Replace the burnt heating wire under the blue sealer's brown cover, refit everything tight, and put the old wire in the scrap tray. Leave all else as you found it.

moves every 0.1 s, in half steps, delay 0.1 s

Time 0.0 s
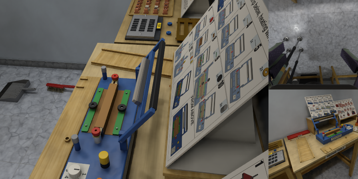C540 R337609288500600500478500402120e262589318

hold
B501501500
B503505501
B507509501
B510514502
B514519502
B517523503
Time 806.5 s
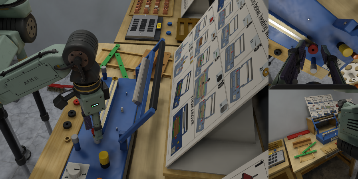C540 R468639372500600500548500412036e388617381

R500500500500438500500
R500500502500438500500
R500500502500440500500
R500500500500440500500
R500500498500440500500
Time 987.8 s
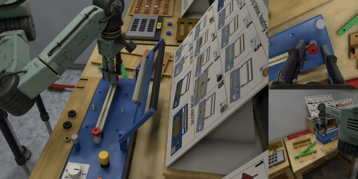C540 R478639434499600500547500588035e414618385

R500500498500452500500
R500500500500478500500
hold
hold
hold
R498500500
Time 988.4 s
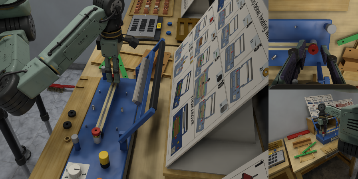C540 R478639434499600500515500599035e414618385

hold
hold
hold
R500500500500500500464
hold
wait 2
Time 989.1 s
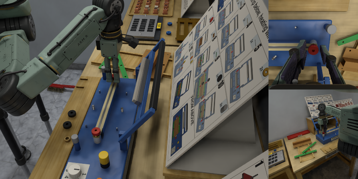C540 R477639434499600500515500599030e413618385

hold
hold
hold
hold
hold
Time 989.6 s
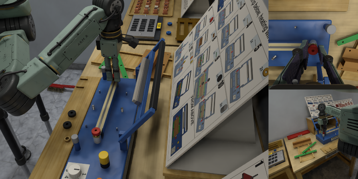C540 R477639434499600500515500599023e413618385

R500500500
hold
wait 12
R500500500500516500500
R500500500500546500500
R502500500500566500500
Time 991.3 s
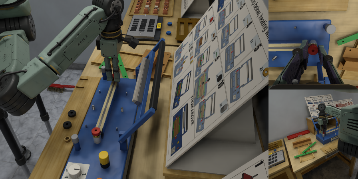C540 R477639434499600500520500598022e413618385

R502500500500572500500
R502500500500574500500
R500500500500574500500
R500500500500574500500
R500500500500572500500
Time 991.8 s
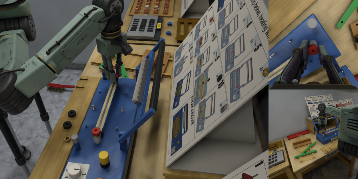C540 R477639434499600501577500564022e412616385

R500500500500572500500
R500500500500572502500
R500500500500574502500
R500500500500574502500
R500500500500574502500
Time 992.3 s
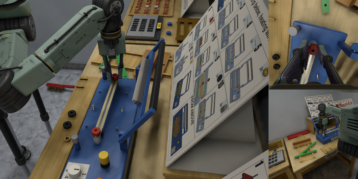C540 R478639434500600501600500501022e411614384

R500500500500574500500
R500500500500572500500
R500500500500556502500
R500500500500528502500
R500500500500506500500
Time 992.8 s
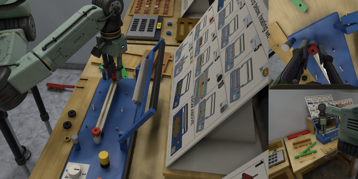C540 R478639434500600501580501439022e410611384

hold
hold
R500500500500500500514
R500500500500500500513
hold
hold
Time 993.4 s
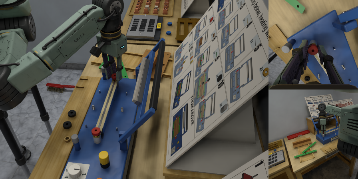C540 R478639434500600501578501437026e410611384

hold
hold
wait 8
R500500500500486500500
R500500500500462500500
R500500500500444500500
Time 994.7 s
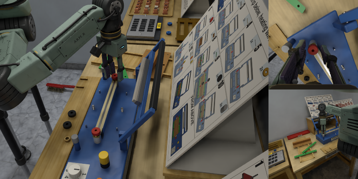C540 R478639434500600501580501440035e410612384

R498500500500440500500
R498500500500438500500
R500500500500440500500
R500500500500438500500
R500500500500438500500
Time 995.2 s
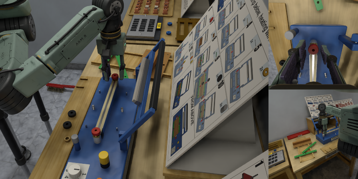C540 R477639434499600501600501492035e412616385

R500500500500440500500
R500500502500454500500
R500500502500476500500
hold
hold
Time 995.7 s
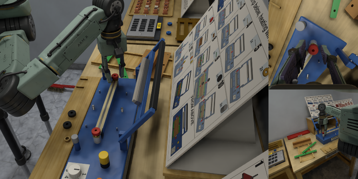C540 R477639434499600501593501536035e413619385

hold
R498500500
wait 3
R500500498500500500464
hold
hold
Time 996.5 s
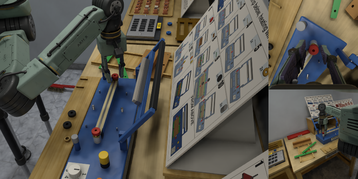C540 R477639434499600501593501536035e413619385

hold
R498500500
hold
hold
R500500500
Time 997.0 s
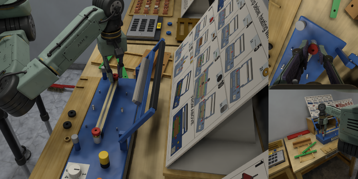C540 R478639434499600501593500536023e413619385

hold
hold
hold
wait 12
R500500500500514500500
R500500500500540500500
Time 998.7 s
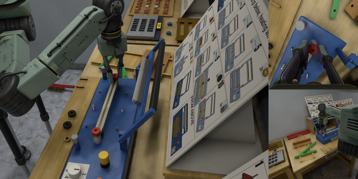C540 R478639434499600501593500536022e413619385

R500500500500556500500
R500500500500560500500
R500500500500560500500
R500500500500560500500
R500500500500562500500
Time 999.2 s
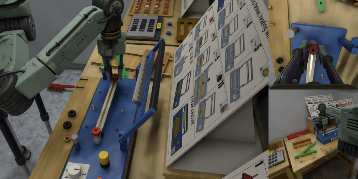C540 R478639434500600501599500489022e412617385

R500500500500560500500
R500500500500562500500
R500500500500546502500
R500500500500522502500
hold
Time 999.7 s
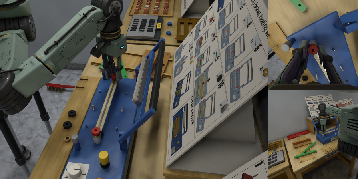C540 R478639434500600501579500439022e411616384

hold
R500500500500500500514
R500500500500500500513
hold
hold
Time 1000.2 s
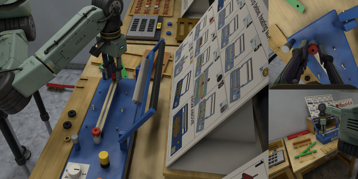C540 R478639434500600501578500437026e411616384

hold
hold
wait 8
R500500500500486500500
R500500500500462500500
R500500500500444500500
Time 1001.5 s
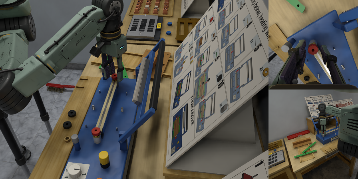C540 R478639434500600501580500440035e412616384

R500500500500440500500
R500500500500440500500
R500500502500438500500
R500500502500440500500
R498500500500440500500
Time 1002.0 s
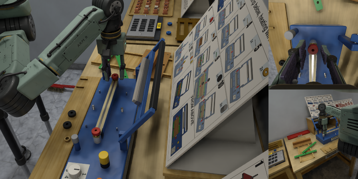C540 R478639434500600501600500492035e413619385

R498500498500440500500
R500500500500440500500
R500500500500438500500
R500500500500440500500
R500500500500440500500
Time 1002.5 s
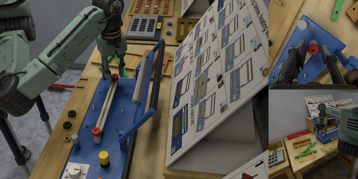C540 R477639434499600501588500548035e413619385

R500500500500440500500
R500500500500438500500
R500500500500440500500
R500500500500440500500
R500500500500440500500
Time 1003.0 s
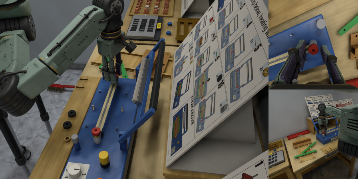C540 R477639434499600500547500588035e413618385

R500500500500452500500
R500500502500476500500
hold
hold
hold
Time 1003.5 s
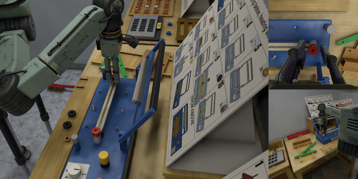C540 R477639434499600500515500599035e414618385

R500500498
hold
hold
hold
R500500500500500500464
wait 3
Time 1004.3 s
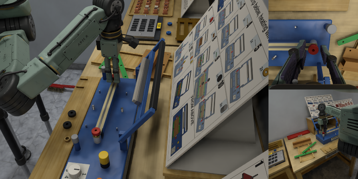C540 R477639434499600500516500599032e413618385

hold
hold
hold
R500500500
hold
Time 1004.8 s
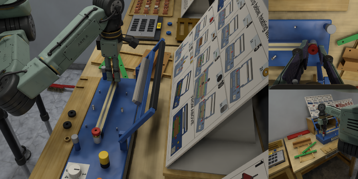C540 R477639434499600500516500599023e414618385

hold
hold
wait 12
R500500500500518500500
R500500500500546500500
R500500500500566500500
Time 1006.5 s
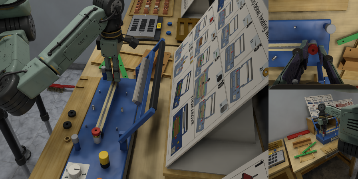C540 R477639434499600500521500598022e414618385

R500500500500574500500
R500500498500574500500
R500500498500574500500
R500500500500572500500
R502500500500572500500
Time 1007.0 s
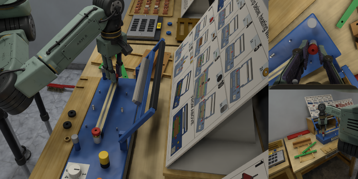C540 R478639434499600501577500564022e412616385

R500500500500572500500
R500500500500574500500
R500500500500574500500
R500500500500572500500
R500500500500574500500
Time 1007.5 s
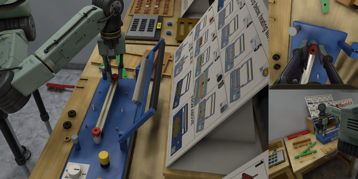C540 R478639434500600501600500500022e411614384

R500500500500572500500
R500500500500572500500
R500500500500558500500
R500500500500530502500
hold
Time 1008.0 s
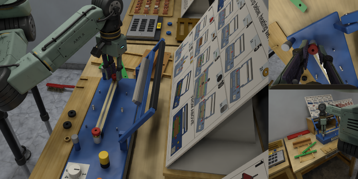C540 R478639434500600501579500439022e409612384

hold
R500500500500500500515
R500500500500500500513
hold
hold
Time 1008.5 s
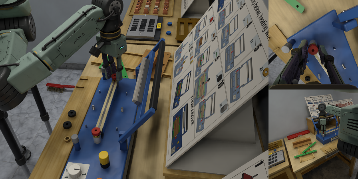C540 R478639434500600501577500436030e410612384

hold
hold
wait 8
R500500500500486500500
R500500500500462500500
R500500500500444500500
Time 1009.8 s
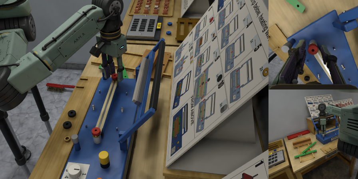C540 R478639434500600501580500440035e410612384

R500500500500438500500
R500500502500440500500
R500500502500440500500
R500500500500438500500
R500500498500440500500
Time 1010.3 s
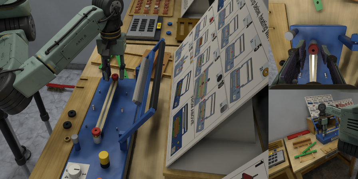C540 R478639434500600501600500492035e412617385

R498500500500440500500
R498500500500454500500
R500500500500478500500
hold
hold
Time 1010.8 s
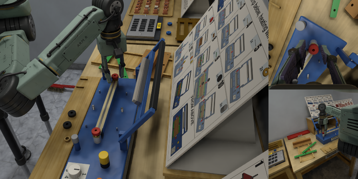C540 R477639434499600501594500535035e413619385

hold
hold
hold
hold
R500500500500500500464
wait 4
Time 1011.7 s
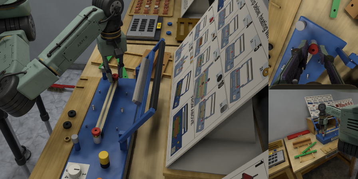C540 R478639434500600501594500535023e413619385

hold
hold
hold
R500500500
hold
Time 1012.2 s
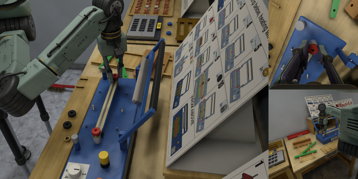C540 R478639434500600501594500535022e413619385

hold
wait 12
R500500500500514500500
R500500500500540500500
R500500500500556500500
R500500500500560500500
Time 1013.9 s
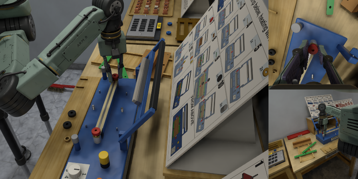C540 R478639434500600501599500516022e413619385

R500500500500560500500
R500500500500560500500
R500500500500562500500
R500500500500562500500
R500500500500562500500
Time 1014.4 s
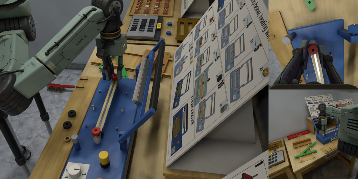C540 R478639434500600501591500460022e412617385

R500500500500546502500
R500500500500522502500
hold
R500500500500500500500
hold
R500500500500500500514
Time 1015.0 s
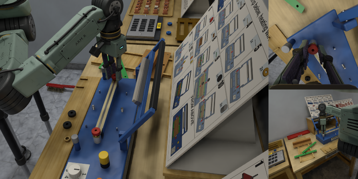C540 R478639434500600501577500436022e411616384

R500500500500500500513
hold
hold
hold
hold
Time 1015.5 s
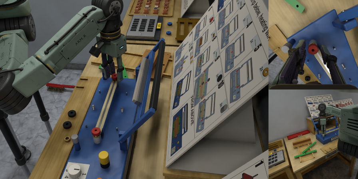C540 R478639434500600501577500436035e411616384

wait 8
R500500500500486500500
R500500500500462500500
R500500500500446500500
R500500500500440500500
R500500500500438500500
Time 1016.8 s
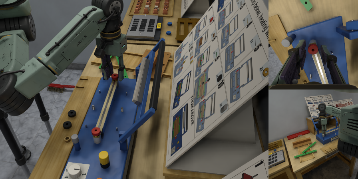C540 R478639434500600501593500462035e412618385

R500500502500438500500
R500500502500438500500
R500500500500440500500
R498500498500440500500
R498500500500440500500
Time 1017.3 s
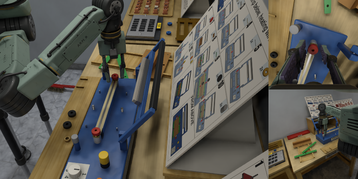C540 R478639434500600501598500520035e413619385

R500500500500440500500
R502500500500440500500
R500500500500440500500
R500500502500438500500
R500500502500438500500
